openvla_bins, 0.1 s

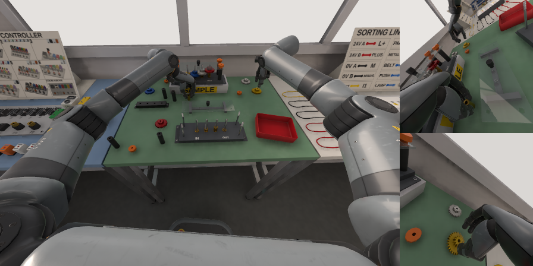R 320 -275 717, 0 63 78, 16 -77 62, 33, tips 16 23 124, 26 72 125, 6 72 124, -13 40 67. L -59 -197 695, 0 62 78, -87 39 -30, 9, tips 17 -33 124, 25 -59 125, 6 -58 125, -13 -40 66. Base. Camera 1250, 0 -62 -78

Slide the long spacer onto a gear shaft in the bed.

128 128 128 128 128 128 87 128 128 128 128 128 128 128 128 128 128 128 128 128 128 128 128 128 128 0 128 127 127 128 128 128 128 129 128 128 128 128 128 128 128
